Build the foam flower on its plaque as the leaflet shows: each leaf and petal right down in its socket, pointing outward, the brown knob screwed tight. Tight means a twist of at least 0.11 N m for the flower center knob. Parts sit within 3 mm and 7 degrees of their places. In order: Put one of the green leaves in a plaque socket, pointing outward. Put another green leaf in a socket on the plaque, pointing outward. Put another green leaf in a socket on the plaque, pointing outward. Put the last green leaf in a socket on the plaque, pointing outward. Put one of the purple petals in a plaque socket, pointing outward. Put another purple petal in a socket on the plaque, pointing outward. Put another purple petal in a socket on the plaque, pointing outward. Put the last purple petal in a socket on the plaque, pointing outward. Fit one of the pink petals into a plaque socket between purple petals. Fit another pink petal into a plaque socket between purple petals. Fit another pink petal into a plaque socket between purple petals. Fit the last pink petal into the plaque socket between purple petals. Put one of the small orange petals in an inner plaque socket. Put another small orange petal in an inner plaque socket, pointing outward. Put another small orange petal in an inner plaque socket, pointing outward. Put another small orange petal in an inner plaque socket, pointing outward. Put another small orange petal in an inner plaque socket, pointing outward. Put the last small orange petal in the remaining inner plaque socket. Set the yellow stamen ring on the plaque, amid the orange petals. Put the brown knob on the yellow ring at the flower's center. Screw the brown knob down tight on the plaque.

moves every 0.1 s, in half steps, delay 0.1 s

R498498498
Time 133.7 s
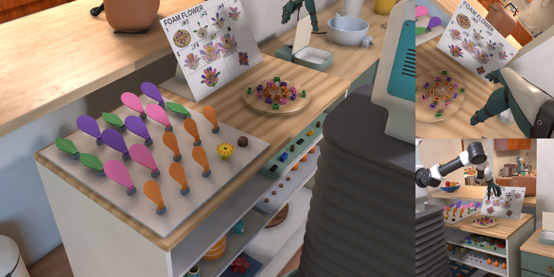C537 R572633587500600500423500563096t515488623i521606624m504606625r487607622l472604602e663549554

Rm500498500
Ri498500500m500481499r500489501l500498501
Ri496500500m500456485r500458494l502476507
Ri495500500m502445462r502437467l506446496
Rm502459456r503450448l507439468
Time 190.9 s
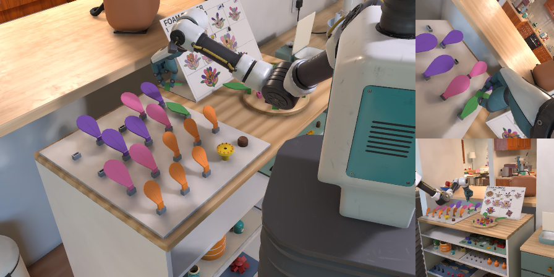C537 R468660542506600503408505540005t516532624i516559625m507545562r490543556l478542551e549634486

R500496496 B504507429
B504507433
B503506441
B503505450
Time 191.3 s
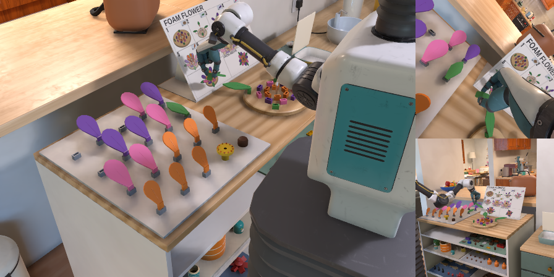C537 R498660555507600501418505557005t516532624i516559625m507545562r490543556l478542551e567634484

B502504460
B501503470
B501501482
hold
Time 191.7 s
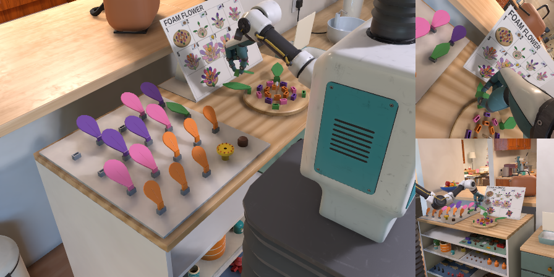C537 R521660561507600500427505568005t516532624i516559625m507545562r490543556l478542551e578634482

hold
hold
hold
hold
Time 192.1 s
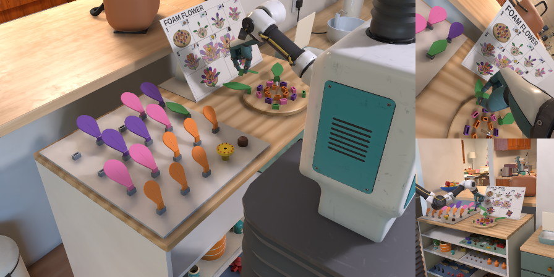C537 R523660562507600500428505569005t516532624i516559625m507545562r490543556l478542551e579634481

hold
hold
R516494499500506496500
R532490501499512492500
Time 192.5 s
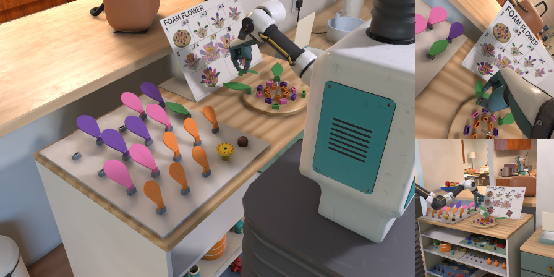C537 R524660562507600500428505569005t516532624i516559625m507545562r490543556l478542551e579634481

R546488504497520490500
R554488504497524488500
R564488505499528486500
R570486506499530484500
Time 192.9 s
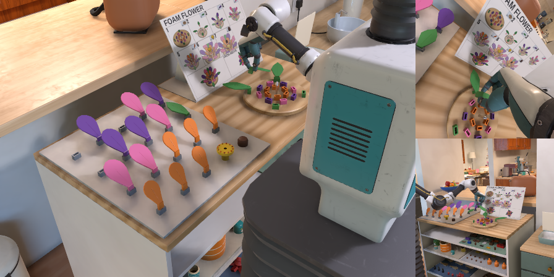C537 R533658563514599497439511579005t516532624i516559625m507545562r490543556l478542551e582633482

R572486506499532484500
R574486506501534484500
R572490506503534484500
R570490506503534484500
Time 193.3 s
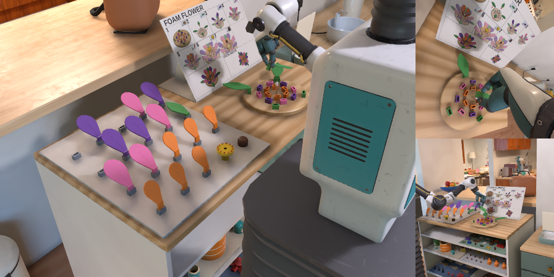C537 R548656565524597493460516590005t516532624i516559625m507545562r490543556l478542551e588632483

R568492504503534486500t501509497
R570496502505534486500t501508498i501493498
R570502502507534485500
R568508504507534485500
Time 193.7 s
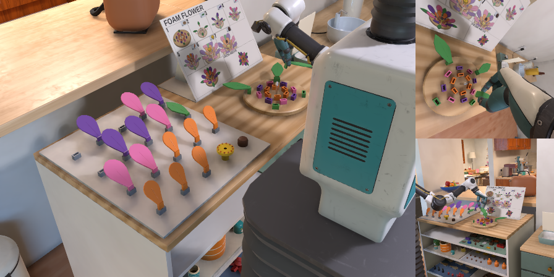C537 R561656566530595490481516597005t516533624i516559625m507545562r490543556l478542551e593631483

R566522503507534487500
R562534501509532487500
R550552500507524489500
R534564499505516492500
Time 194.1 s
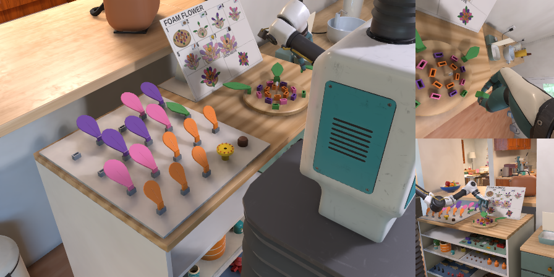C537 R576661567537592487508511599005t516533624i516559625m507545562r490543556l478542551e597632482

R516564499502508496500
R504554498
R498540500502500498500
R498528498
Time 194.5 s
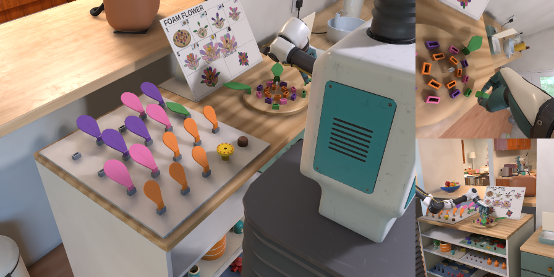C537 R579674567538591486513510599005t516533624i516559625m507545562r490543556l478542551e596636479

R500512498
hold
R500498496
hold
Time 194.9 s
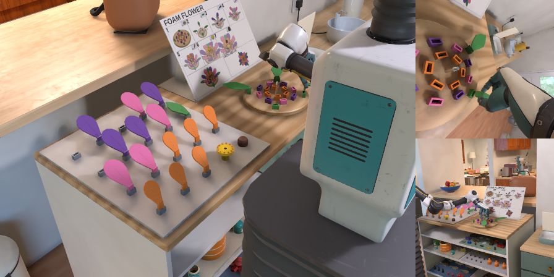C537 R579677568539591487513509599005t516533624i516559625m507545562r490543556l478542551e594637478

hold
R498502498500498496500
R496508496500498494500
R496510496500498494500
R498504498
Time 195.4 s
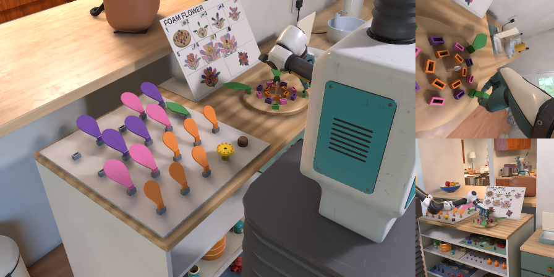C537 R579678567541590487513509599005t516533624i516559625m507545562r490543556l478542551e593638478

R500504498
R500502496
R498502496502500496500
R496502498505500490500
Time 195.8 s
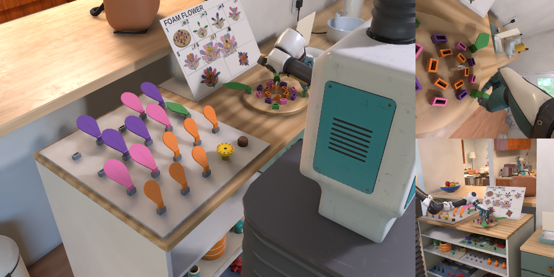C537 R579680567542590487512508599005t516533624i516559625m507545562r490543556l478542551e592638477

R494502498505502482500
R492502495508502477500
R491504493508502475500
R491504493508500477500
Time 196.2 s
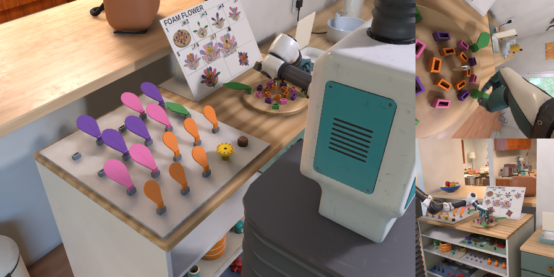C537 R578681567549586489514504599005t516533624i516559625m507545562r490543556l478542551e587640476

R492500495505500484500
R498498496503500492500t500507498
hold
hold
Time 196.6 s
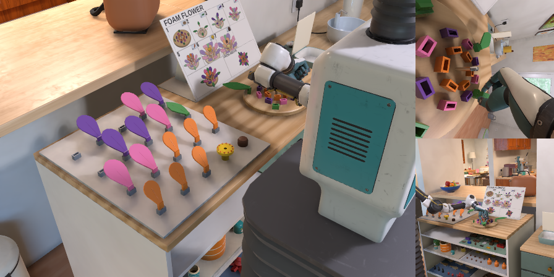C537 R577682567560579493514498599005t516533624i516559626m507545562r490543556l478542551e581641474

hold
hold
R500498498498500504500
R502502498497502508500
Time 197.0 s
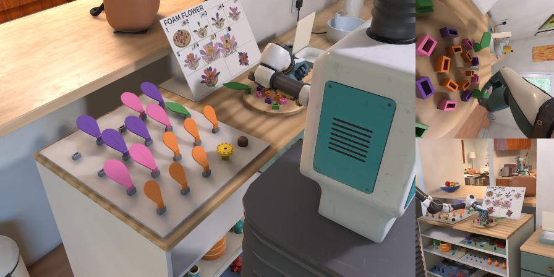C537 R577682567561579493514498599005t515533624i516559626m507545562r490543556l478542551e581641474

R502502500
R500502498500502504500
R500502498
R500502498
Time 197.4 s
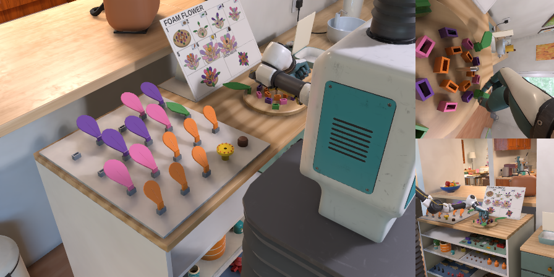C537 R577683567558581491515500599005t515533624i516559626m507545562r490543556l478542551e582641475

hold
R500500496t501508497i501491497
Rt502510497i502489497
Rt502512496i502488496
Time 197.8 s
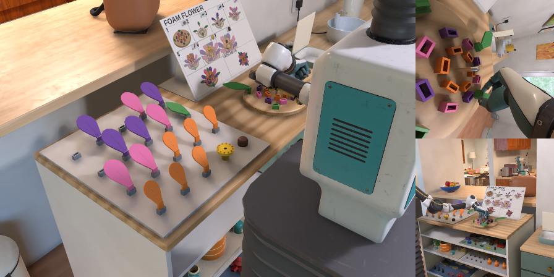C537 R577683567557581491516500599005t515533624i516559625m507545562r490543556l478542551e582640475

Rt502513496i503486495
Rt502515495i503484494
Rt502517494i503483493
Rt501509497i501491497
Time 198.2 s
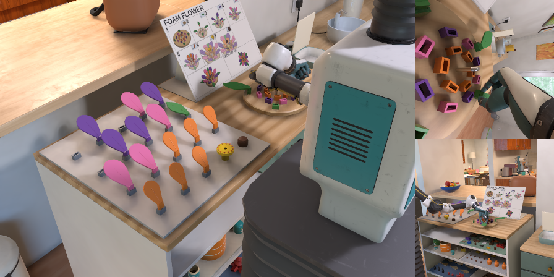C537 R578683567557581491516500599004t515533624i516559625m507545562r490543556l478542551e582641475

Rt499500500i499500500
Rt500498500i500502500
Rt500496500i500504500
Rt501493500i500508500m500500502r500499502l500499501
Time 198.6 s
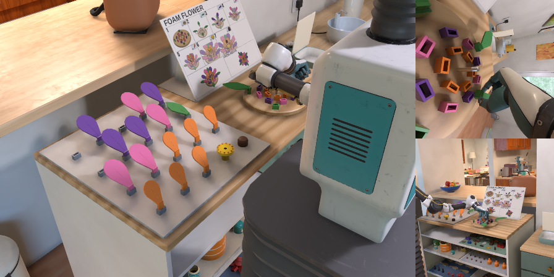C537 R577683567557581491516500599007t515531624i516561626m507545562r490543556l478542551e582641475

Rt500492501i499509500m500497504r500498506l501498505
Rt500495501m500498507r500499504l500499503
Rt500499500i500501500m500500506r500497504l501499505
R494486498i500499500m499500506r500499505l501499504
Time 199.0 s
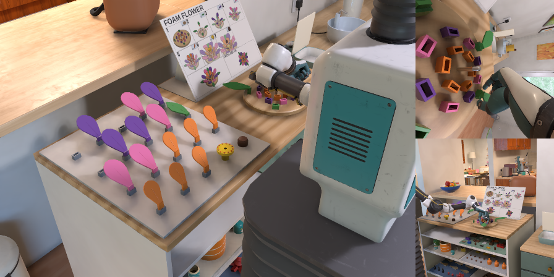C537 R577684567557581491516500599018t515524625i515570625m507543568r490541560l478540555e582641475

R488474499m500500502
R476458500t500501500m500500502r500501503l500500502
R464446499502502502500m500500502r500500502l500500501
R446438496505506508500
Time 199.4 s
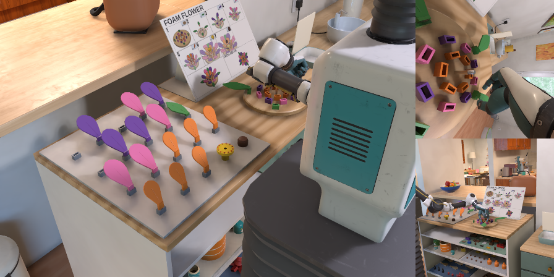C537 R575680567557581491515500599016t515525624i515569626m507543571r490540565l479539559e580640475

R429436490509512517500m500500502
R411440481514516523500
R396450473516520525500
R388460467518520528500
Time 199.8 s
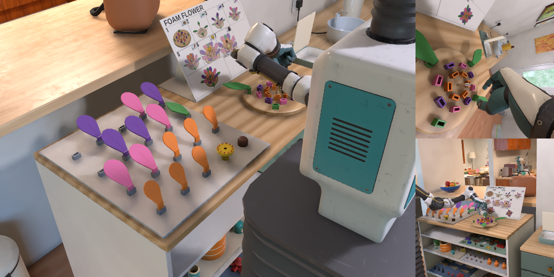C537 R559668565546589493524495597016t515526624i515569626m507543574r490540566l479539559e572638476

R385468462518520530500
R385476458520518530500
R383480456520518530500
R383486454517518532500
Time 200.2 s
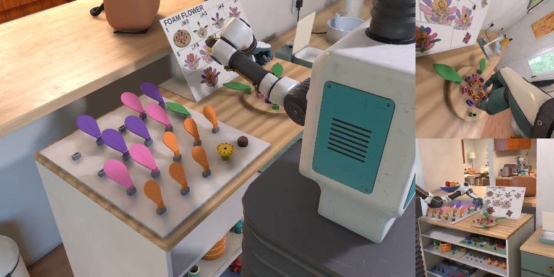C537 R535663558527596500539489592016t515526624i515569626m507543574r490540566l479539559e559638472

R381488454515518533500
R385494454515516533500
R386500452515514535500
R386506452515514535500
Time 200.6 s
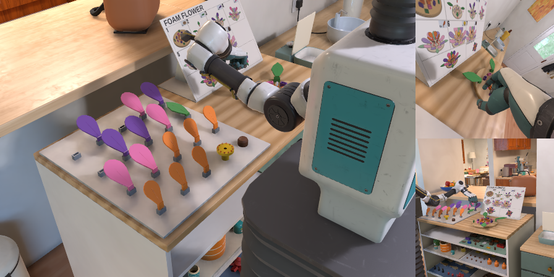C537 R510661550505599509552490585016t515526624i515569626m507543574r490540566l479539559e545637464

R388512453513514535500
R393520455511512535500
R407532458509510531500
R430542468508508525500
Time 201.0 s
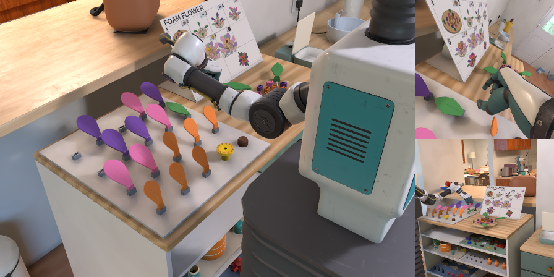C537 R490664542485597517560495580016t515526624i515569626m507543574r490540566l479539559e536635455

R456550478505504516500
R479548488503502508500
R497542494
R502526496
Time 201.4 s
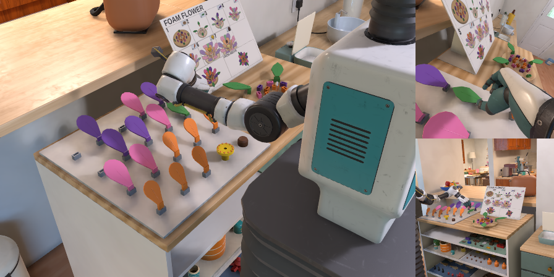C537 R479675538474594522564500577016t515526624i515569626m507543574r490540566l479539559e533635451

hold
hold
R500496498
hold
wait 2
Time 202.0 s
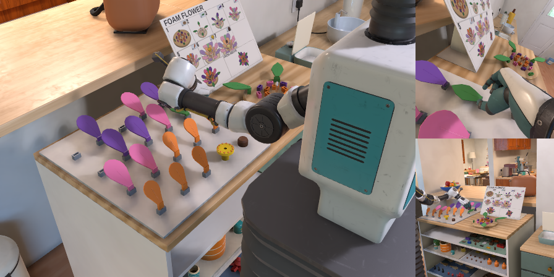C537 R479678538474594522564500577016t515526624i515569626m507543574r490540566l479539559e533635451

hold
hold
R502496498
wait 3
R502508496
R502520496498500500500
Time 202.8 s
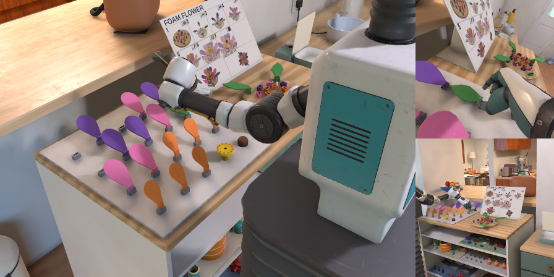C537 R479678538474594522564500577016t515526624i515569626m507543574r490540566l479539559e533636451

R502528496
R500526498
R500522496
R500516496
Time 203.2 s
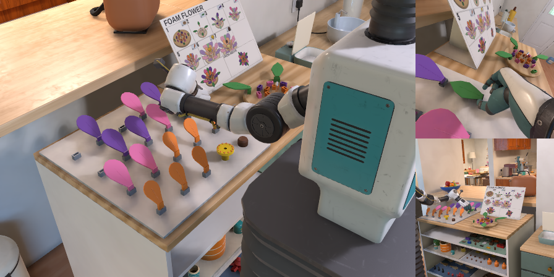C537 R480683538474594521564500577016t515526624i515569626m507543574r490540566l479539559e534636451

R500508496
R500504498
hold
hold
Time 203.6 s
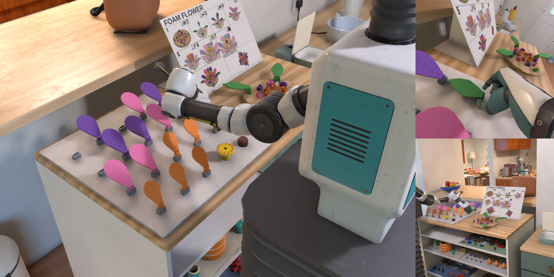C537 R480686538474594521564500577016t515526624i515569626m507543574r490540566l479539559e534636452

hold
Rt500504500i500495500
hold
Rt500504500i500494500
Rt500504500i500494500
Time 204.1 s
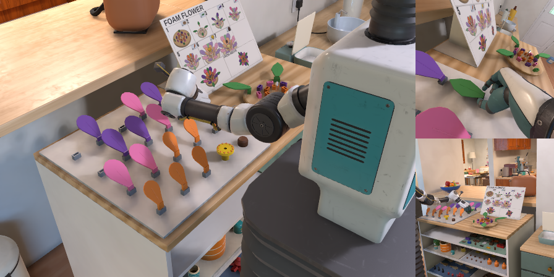C537 R479686538474594521564500577011t515529624i515565626m507543574r490540566l479539559e534635452

Rt500499500i500494500
Ri501494500
Rt500503499i501496499
Rt500509498i501492497m500500498r500501498l500500499
